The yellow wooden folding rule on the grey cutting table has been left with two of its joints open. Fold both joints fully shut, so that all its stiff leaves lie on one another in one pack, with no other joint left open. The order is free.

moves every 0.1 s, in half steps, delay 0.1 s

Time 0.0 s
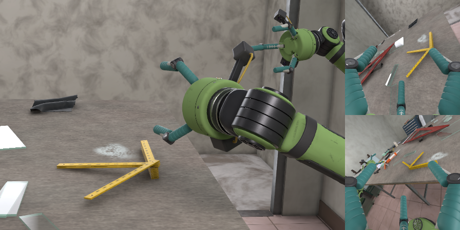C512 R556532611421507439440508579102e657567626 L501541478453507588588511546102e592563435

hold
L498504514
L494512538498500502500
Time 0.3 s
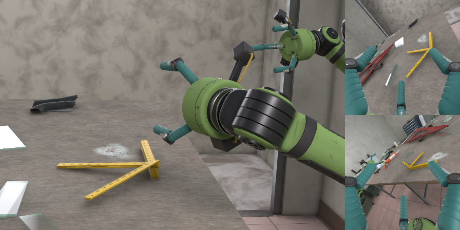C512 R556532611421507439440508579102e657567626 L501541478453507588588511546102e592563435

L491522571495500505500
L487530599491500507500
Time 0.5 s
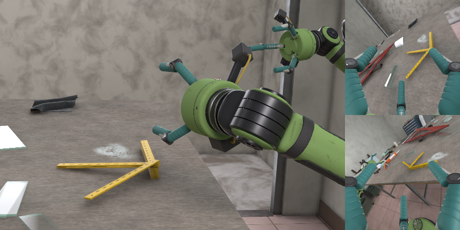C512 R556532611421507439440508579102e657567626 L500542480453507588588512546102e592564436

L484538617485502506500
L483544623479502503500
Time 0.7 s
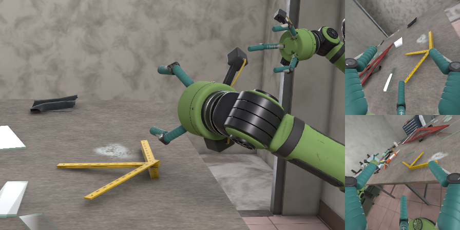C512 R556532611421507439440508579102e657567626 L499545491452509588587515546102e591565437

L483550623474502500500
L485552621468502499500
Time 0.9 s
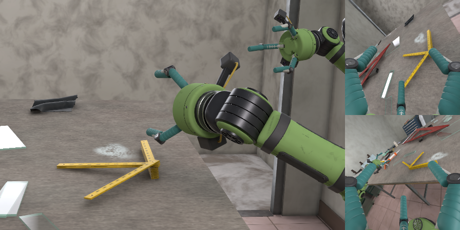C512 R556532611421507439440508580102e657567626 L497549502453514587588519544102e589566437

L488552616462504496500
L493550608459504494500
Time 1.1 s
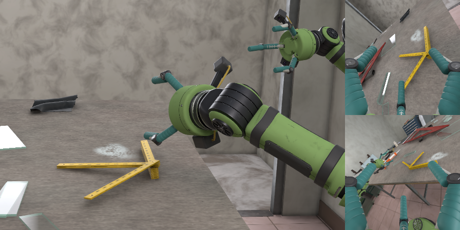C512 R556532611421507439440508580102e657567626 L496554512454522586588522541102e584565436

L496550592457504491500
L498546579455504489500
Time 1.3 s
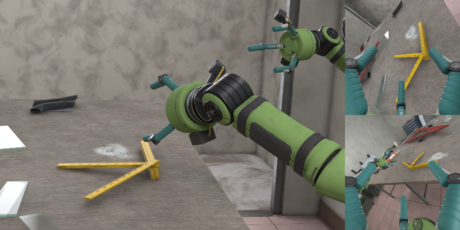C512 R556532611421507439440508580102e657567626 L495558521456534583589525537102e575561433

L498544564455504487500
L500540555454504485500
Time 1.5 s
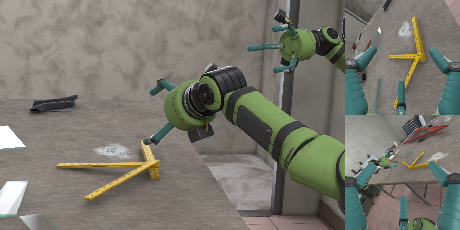C512 R556532611421507439440508580102e657567626 L495562528458546579591527532102e565559433

L501538545456504485500
L500536536456506485500
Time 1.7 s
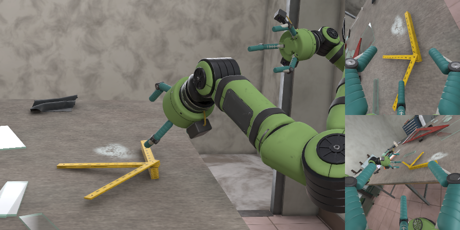C512 R556532611421507439440508580102e657567626 L495566533462557572592527528102e555555434

L502536527456506483500
L501534520456506483500
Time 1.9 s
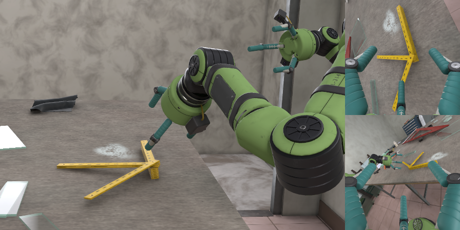C512 R556532611421507439440508580102e657567626 L495569536465568565594526523102e545550437

L501532516456506483500
L502530514458506483500
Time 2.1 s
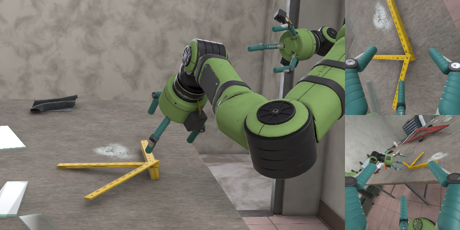C512 R556532611421507439440508580102e657567626 L495572538470578555595524518102e536547441

L504530513458506481500
L506528511459506479500
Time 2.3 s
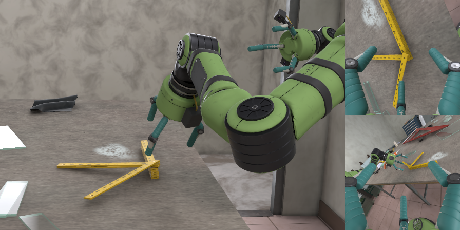C512 R556532611421507439440508580102e657567626 L495574539475586545597521513102e530547448

L505528509459508479500
L505526505459508479500
